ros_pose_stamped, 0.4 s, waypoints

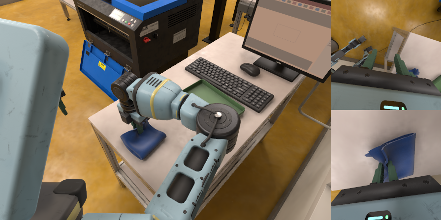R 535 -205 43, -6 -8 -99, -61 -79 10, 13. L 499 51 162, 0 0 -100, 74 -67 0, 49. Camera 90 -320 663, 66 1 -75, 1 -100 -1
right_pose: {position: {x: 0.5350, y: -0.2053, z: 0.0434}, orientation: {x: 0.945, y: -0.324, z: -0.016, w: 0.048}}
right_gripper: {position: 0.0133}
left_pose: {position: {x: 0.4992, y: 0.0512, z: 0.1615}, orientation: {x: -0.914, y: -0.406, z: -0.001, w: 0.002}}
left_gripper: {position: 0.0489}

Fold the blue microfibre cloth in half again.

right_pose: {position: {x: 0.5376, y: -0.2019, z: 0.0328}, orientation: {x: 0.946, y: -0.325, z: -0.002, w: 0.003}}
right_gripper: {position: 0.0309}
left_pose: {position: {x: 0.4992, y: 0.0514, z: 0.1615}, orientation: {x: -0.914, y: -0.406, z: -0.002, w: 0.001}}
